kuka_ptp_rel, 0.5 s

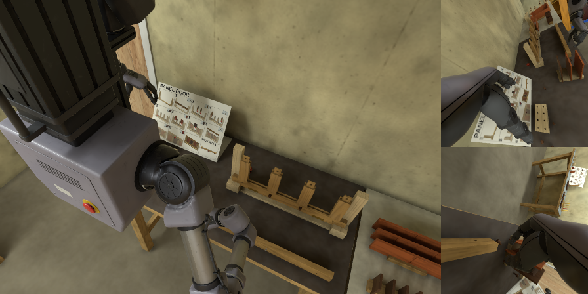R joints -35 29 109 -111 63 15, 238 -188 102, 67 32 -67, -66 67 -34, 13, tips 15 27 125, 22 66 126, 5 43 74, -11 40 66, -27 38 59. L joints 22 41 107 -107 96 143, 440 260 374, 0 1 -100, -50 87 1, 96, tips 15 12 123, 26 -105 124, 5 -106 125, -16 -106 122, -40 -102 103. Torso joints 730. Base. Camera -253 -454 1141, 60 29 -74, 46 -89 2

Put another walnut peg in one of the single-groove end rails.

R: PTP_REL {A1 -0.01, A2 -0.15, A3 0.01, A4 -0.10, A5 0.06, A6 -0.02}
R: GRIP(12.9)
L: PTP_REL {A1 -0.03, A2 0.12, A3 -0.01, A4 0.08, A5 -0.03, A6 -0.02}
SET_base({forward -15.9, left 50.9, turn_left 0.09})
